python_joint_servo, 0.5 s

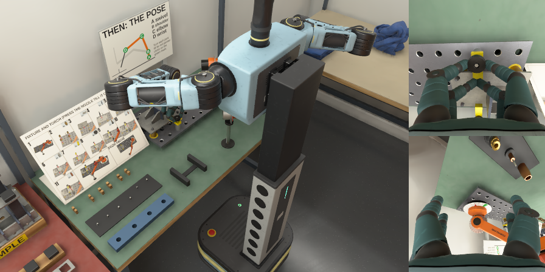R joints 97 144 -110 135 97 -62 -140, 252 -419 1041, 41 29 -87, -58 81 0, 112, tips 19 -66 131, 19 66 131, -19 66 131, -19 -66 131. L joints 84 43 -110 119 74 -70 -12, 369 117 957, 0 -3 -100, 3 100 -3, 22, tips 18 18 130, 19 -19 131, -19 -5 126, -19 5 126. Torso joints 825. Base. Camera -520 880 1987, 48 -52 -70, -74 -68 -1
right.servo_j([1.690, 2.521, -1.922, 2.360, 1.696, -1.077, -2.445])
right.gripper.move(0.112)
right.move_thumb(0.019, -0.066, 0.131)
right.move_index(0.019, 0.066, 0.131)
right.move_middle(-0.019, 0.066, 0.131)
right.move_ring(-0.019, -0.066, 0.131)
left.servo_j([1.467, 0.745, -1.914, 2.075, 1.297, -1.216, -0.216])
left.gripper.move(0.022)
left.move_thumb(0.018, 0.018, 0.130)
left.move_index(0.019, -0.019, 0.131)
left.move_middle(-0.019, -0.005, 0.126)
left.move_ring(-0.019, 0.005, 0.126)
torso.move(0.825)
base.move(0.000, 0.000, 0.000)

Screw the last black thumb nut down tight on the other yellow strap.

right.servo_j([1.689, 2.524, -1.920, 2.364, 1.697, -1.078, -2.444])
left.servo_j([1.529, 0.653, -1.983, 2.072, 1.347, -1.195, -1.412])
left.gripper.move(0.007)
left.move_thumb(0.018, -0.005, 0.120)
left.move_index(0.018, 0.018, 0.107)
left.move_middle(-0.019, 0.016, 0.112)
left.move_ring(-0.019, -0.015, 0.112)
